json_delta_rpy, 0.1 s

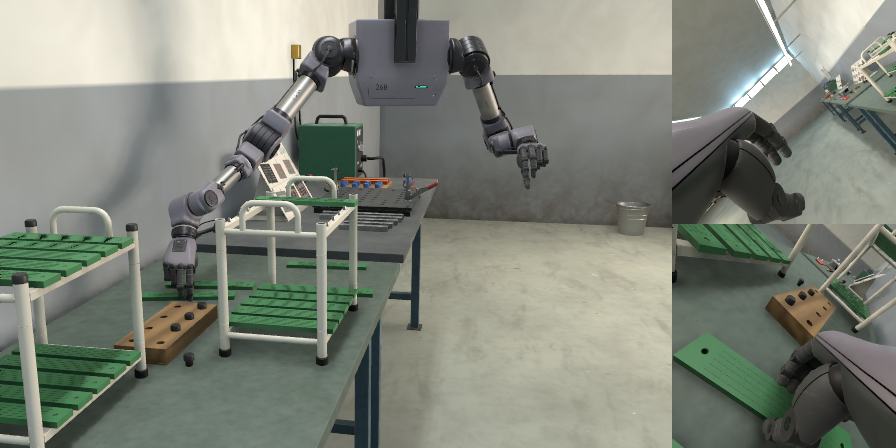R 482 -627 14, 1 0 -100, 100 -9 1, 36, tips 15 17 124, 22 68 125, 5 68 125, -11 40 63, -27 38 58. L 393 283 272, 62 -11 -78, -74 24 -63, 43, tips 15 -18 124, 23 -76 126, 5 -75 126, -11 -40 66, -27 -38 60. Base. Camera 2190 -466 556, -97 12 -21, 12 99 0

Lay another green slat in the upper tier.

{"right": {"position": {"x": 0.4, "y": -0.6, "z": 2.2}, "grip": 0.22, "ring": {"ring_x": 0.0, "ring_y": 0.0, "ring_z": -1.2}}, "left": {"grip": 0.44}}
